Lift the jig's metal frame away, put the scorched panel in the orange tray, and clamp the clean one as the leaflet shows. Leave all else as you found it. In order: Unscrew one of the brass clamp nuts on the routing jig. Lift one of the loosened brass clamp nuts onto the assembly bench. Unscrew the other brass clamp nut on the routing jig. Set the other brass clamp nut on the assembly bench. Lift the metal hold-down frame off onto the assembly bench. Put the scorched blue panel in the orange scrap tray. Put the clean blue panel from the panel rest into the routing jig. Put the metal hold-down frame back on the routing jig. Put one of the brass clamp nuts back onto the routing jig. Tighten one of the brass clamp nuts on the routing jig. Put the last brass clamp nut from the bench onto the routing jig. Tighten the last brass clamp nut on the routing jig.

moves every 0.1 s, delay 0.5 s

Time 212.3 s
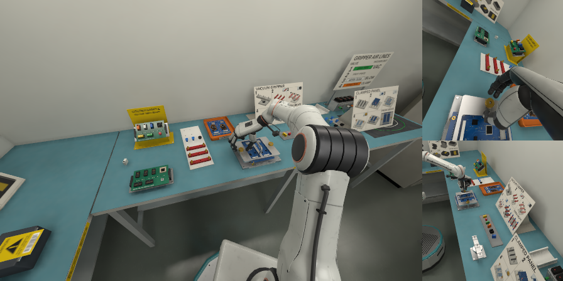C542 R545647398501600503400501501047t521533676i533600678m509601678r486557594l470555585e557555304 E518542

Rt500503500i500496500m500495500
Rt500503500i500496500m500495500
Rt500503500i500496500m500495500
Rt500504500i500496500m500495500
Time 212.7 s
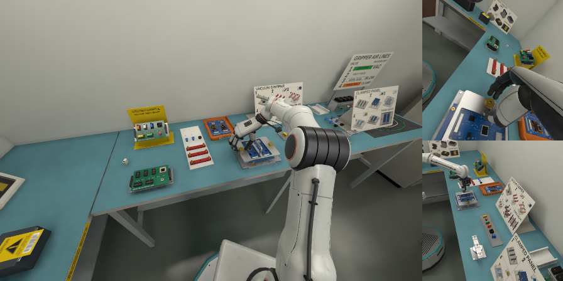C542 R545648398500600501400500494035t521538676i533594678m509594678r486557594l470555585e557557307 E518542

Rt500504500i500496500m500495500
Rt500499500i500496500m499500500
Rt500501500i500499500m500499499
Rt500508498i500498499m500496498r500501498l500501498
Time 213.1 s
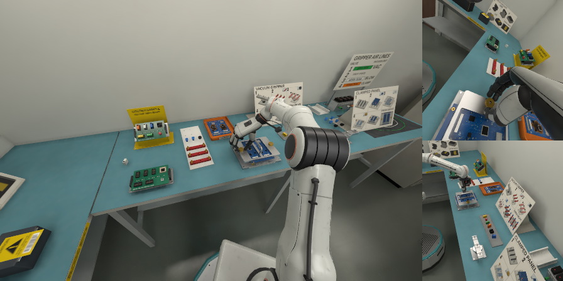C542 R545648398500600501400500495026t522541676i533589678m509588678r486557594l470555585e557557307 E518542

Rt501514496i499496498m500493497r500500496l500500496
Rt501512497r500500496l501500496
Ri499495499r500500496l501501496
Rr500500496l501501496
Rr500500496
R501499498500504500500r500501496l500501497
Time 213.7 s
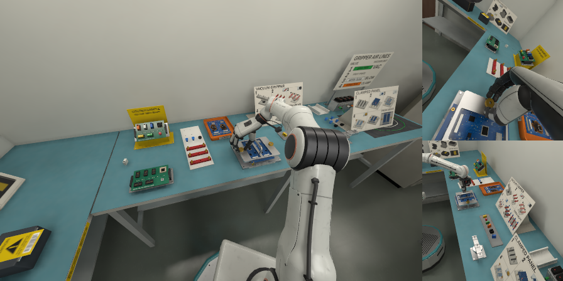C542 R545648398500600501400500495023t521543676i534587678m509586678r486557593l470556584e557557307 E518542

R501499498500520499500r500501496l500501497
R501499498500535499500
R501499498501542500500t501512497i499494498m499493498r499501496l500501497
R501499498501544500500t501514497m499492498
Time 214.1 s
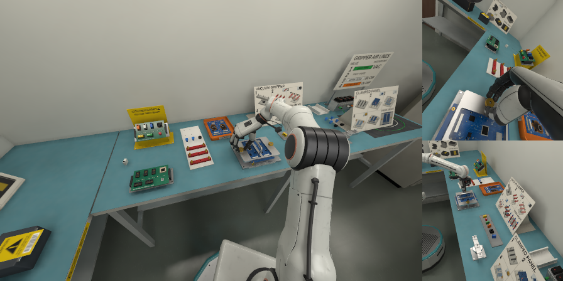C542 R545648398500600501400500495021t522544676i533586678m509586678r486557587l470556578e557557307 E518542

R501499498502543500500t502516496i499493498m500492497r499501497l500501498
R501499498502542499500m500492497r500502498l500501499
R500499498502538499500l500501499
R500499498502532499500t501515496r500502499
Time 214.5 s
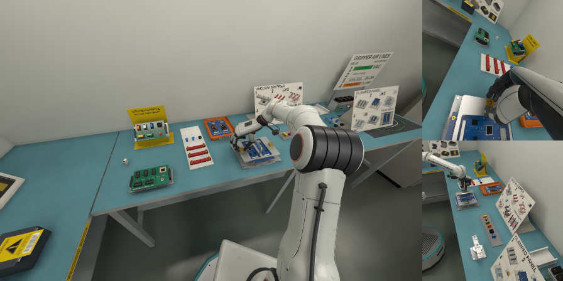C542 R545648398501600499405502530021t521544676i533586678m509586678r486558583l470557575e556548296 E518542

R500499498501527499500
R500499498501524499500
R500499498501521499500
R500499498501519499500
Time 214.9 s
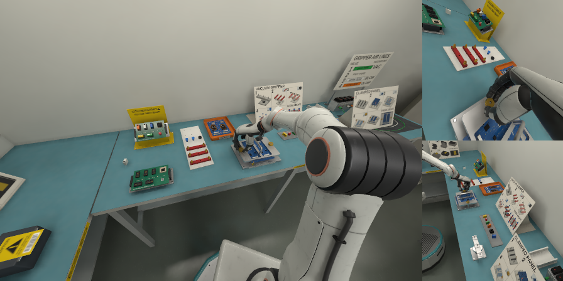C542 R545648397500600498442502581021t522544676i534586678m509586678r486559580l469559573e551539281 E518542

R500499498500517499500
R500499499500516499500
R500499499500516499500
R500499499500516499500
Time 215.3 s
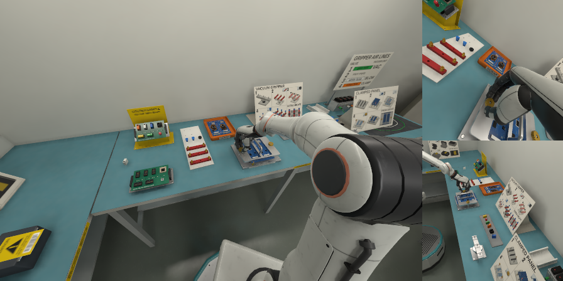C542 R545648397500600499479501598020t521544676i534586678m509586678r486560579l469560572e547537274 E518542

R500499499500516499500
R500499499500517499500
R500499498500521499500
R500499499500524499500
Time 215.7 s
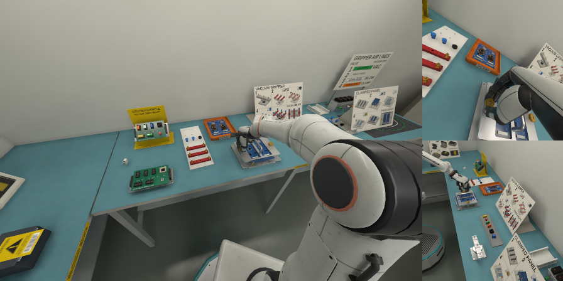C542 R545648397500600499505501600021t521544676i534586678m509586678r486560579l469560572e545536272 E518542

R500499499500529499500t503515496
R500499499500536499500
R501499499499540499500
R501499499499542499500
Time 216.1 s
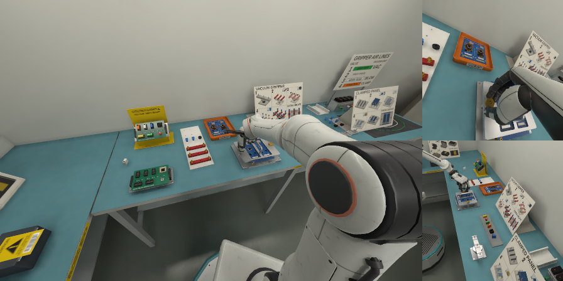C542 R544648397499600499531501595020t520544676i534586678m509586678r486560579l469560572e543536273 E518542

R501499499499543499500
R501499500499543499500
R501499500499543499500
R501499499499543499500
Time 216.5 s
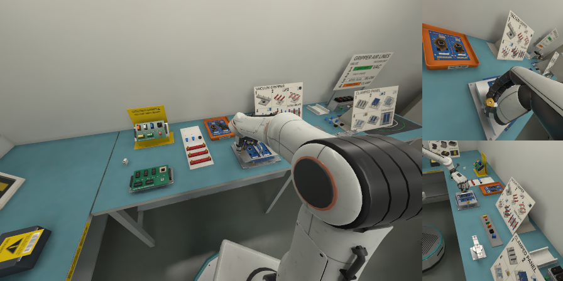C542 R544648397499600500572501569020t521544676i534586678m509586678r486560579l469560572e539539280 E518542

R501499499499543500500
R501499499499543500500
R501499499499537500500
R501499499499520501500
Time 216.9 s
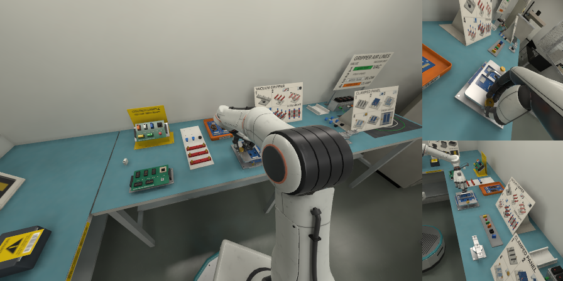C542 R543648397499600501599501511021t521544677i534586678m509585678r486560579l469560572e533548295 E518542

R502499499499506501500
hold
R501499499
Rt502510497i499496498m500495498
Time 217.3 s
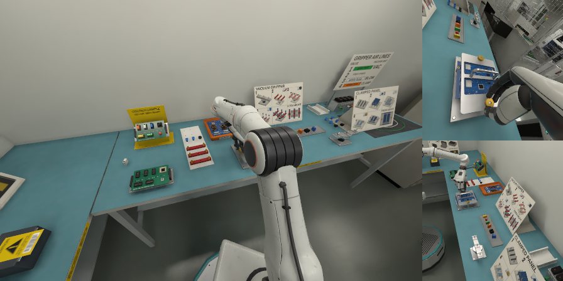C542 R543648397500600501586500449020t521544677i534586678m509585678r486560579l469560572e532561311 E518542

Rt500502500i500499500m500499500
Rt500499500i500501500m500501500
Rt500499500i500502500m500502500
Rt500498500i500502500m500502500
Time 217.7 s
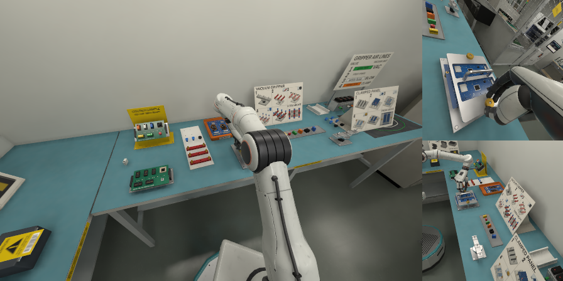C542 R543648398499600500580500440020t521544677i534586678m509585678r486560579l469560572e532563313 E518542

Rt500498500i500503500m500503500
Rt501493500i500508500m500509500r500499502l501498503
Rt501489500i500512500m500513500r500499505l501497504
Rt501493500r500496507l501497508
Rr500498508l500499505
Rl500499504
Rr500500506l500500502
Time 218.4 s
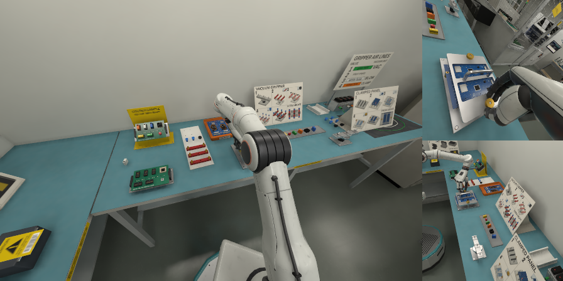C542 R543648398499600500580500440028t520540677i534589678m509589678r486560579l469560572e532563313 E518542

R501499499500493500500r500500503l501500502
R501499499500475500500r500500503l501500502
R501498498501459500500r500500502l501500502
R500497497501453500500l500500502
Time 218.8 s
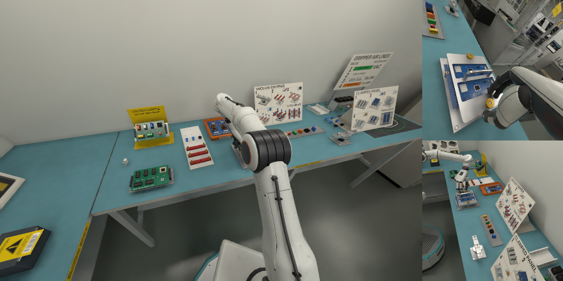C542 R543648398499600500580500440047t521532677i534600678m509601678r486557588l469556580e532563313 E518542

R500498498501453500500l500500502
R500498499501453500500
R500498498501453500500
R501498498501454500500
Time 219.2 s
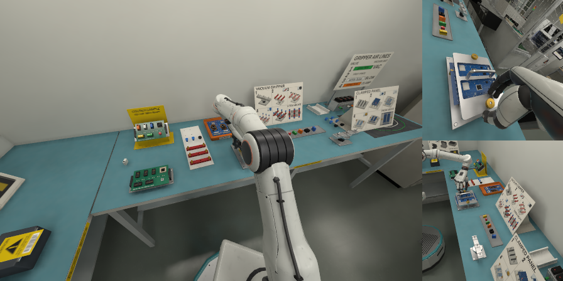C542 R543648397499600499593500463047t522532677i534600678m509601678r486557593l470556582e532555304 E518542

R501498498501454501500
R501498498501457501500
R501498498502466501500
R501499498502472501500
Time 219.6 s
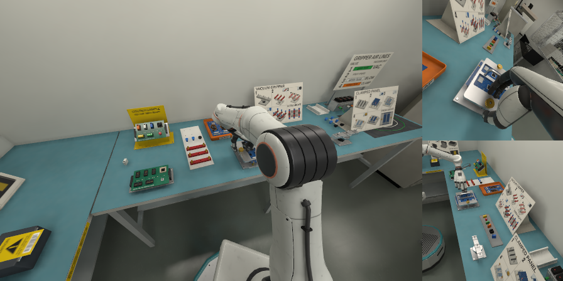C542 R544648397500600498594501534047t522532677i534600678m509601678r486557594l469556584e536542287 E518542

R501499499501476501500
R501498499501480501500
R501498499501482501500
R502499499501483501500
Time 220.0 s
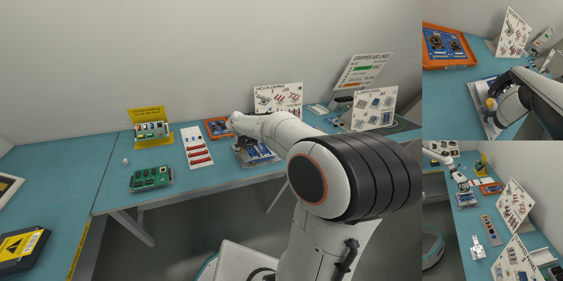C542 R544648397501600498553502585047t522532677i534600678m509601678r486557594l469556584e542537275 E518542

R502499499500484501500
R502499499500484501500
R501498499500484501500
R501498499500484501500
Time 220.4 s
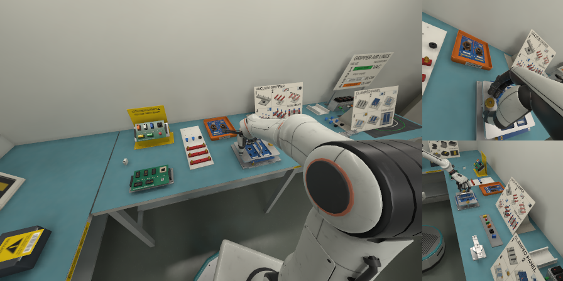C542 R544648396501600499520501598047t522532677i534600678m509601678r486557594l469556584e544536272 E518542

R501499499500483501500
R500500499500480501500
R500500500500478502500
R501498500501476502500
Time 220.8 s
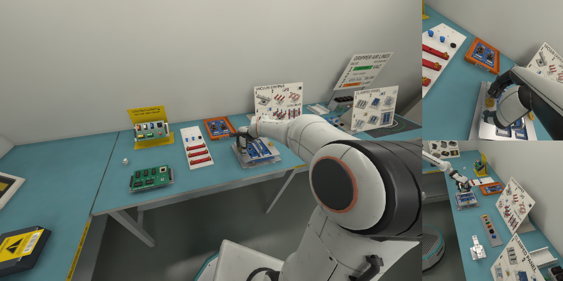C542 R545648397502600499495501600047t522532677i534600678m509601678r486557594l469556584e546536273 E518542

R502499499500471501500
R501499499500471501500
R501500500500482502500
R501499499
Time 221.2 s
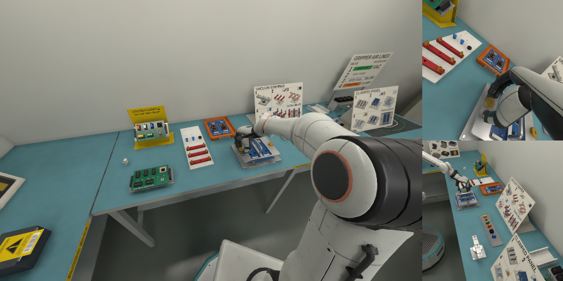C542 R545648397502600499467502594047t522532677i534600678m509601678r486557594l469556584e549538277 E518542

hold
Rt500504500i500497500m500496500
Rt500506500i500495500m500494500
hold
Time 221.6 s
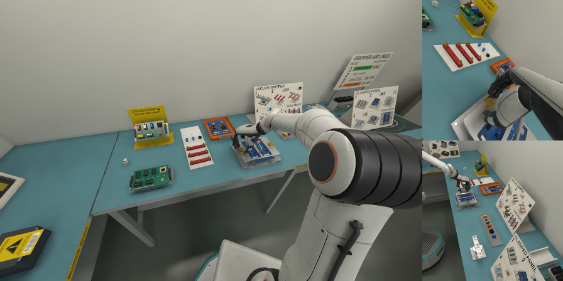C542 R545648397502600501433501574047t522532677i534600678m509601678r486557594l469556584e552541284 E518542

Rt500505500i500495500m500494500
Rt500504500i500495500m500494500
Rt500504500i500495500m500494500
Rt499505500i500495500m500494500
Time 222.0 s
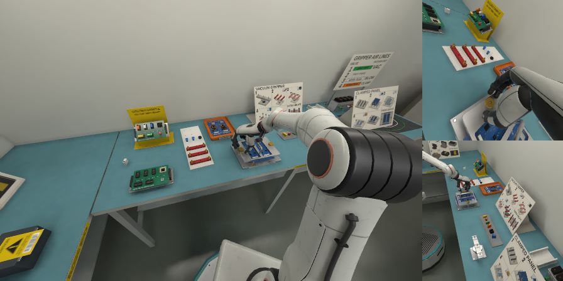C542 R545648397501600500431500573044t522534677i534599678m509599678r486557594l469556584e552541285 E518542

Rt499505500i500495500m500494500
Rt500505500i500495500m500494500
Rt500500499i500498500m500499499
Rt500507498i499497499m500496498r500500499l501500499
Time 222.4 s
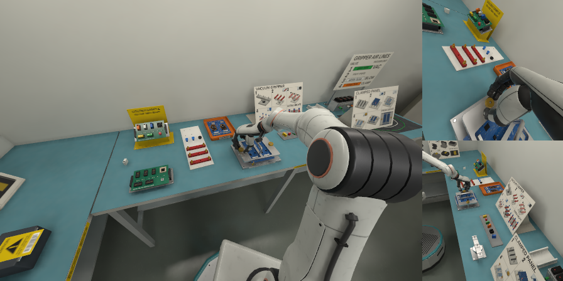C542 R545648397500600500431500573030t522540677i534592678m509591678r486557594l469556584e552541285 E518542

Rt501513496i499495498m500494497r500500496l501500496
Rt501518495i498493497m500491496
Rt501515496i499494498m500493497r500500496l501501496
Rt501511497i499495498m500494497r500500496l501501496
